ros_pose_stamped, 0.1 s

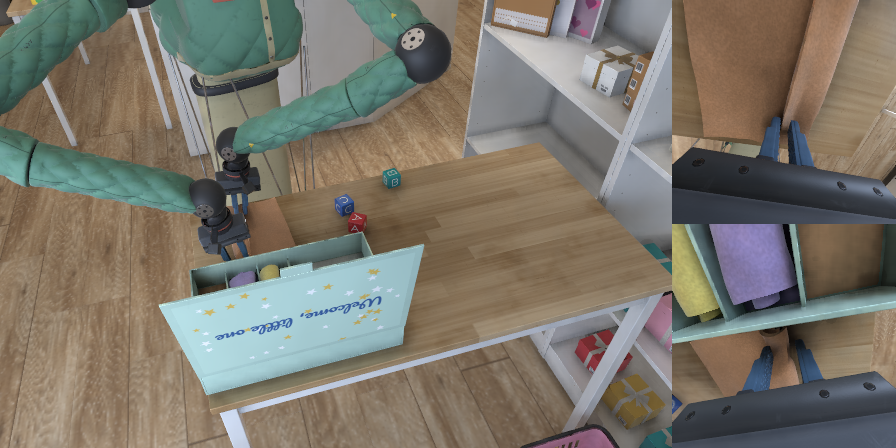R 563 -223 19, 2 16 -99, -15 -97 -17, 32. L 392 -162 21, -1 -9 -100, -16 -98 9, 13. Base. Camera 1492 -335 962, -67 28 -68, 42 91 -4
right_pose: {position: {x: 0.5634, y: -0.2231, z: 0.0187}, orientation: {x: -0.994, y: 0.075, z: -0.005, w: 0.083}}
right_gripper: {position: 0.0320}
left_pose: {position: {x: 0.3921, y: -0.1625, z: 0.0207}, orientation: {x: 0.996, y: -0.078, z: -0.004, w: 0.045}}
left_gripper: {position: 0.0126}
base: {forward: 0.0000, left: 0.0000, turn_left: 0.000}

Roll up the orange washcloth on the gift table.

right_pose: {position: {x: 0.5634, y: -0.2232, z: 0.0173}, orientation: {x: -0.994, y: 0.076, z: -0.006, w: 0.080}}
right_gripper: {position: 0.0317}
left_pose: {position: {x: 0.3928, y: -0.1574, z: 0.0194}, orientation: {x: 0.997, y: -0.078, z: 0.000, w: -0.016}}
left_gripper: {position: 0.0307}
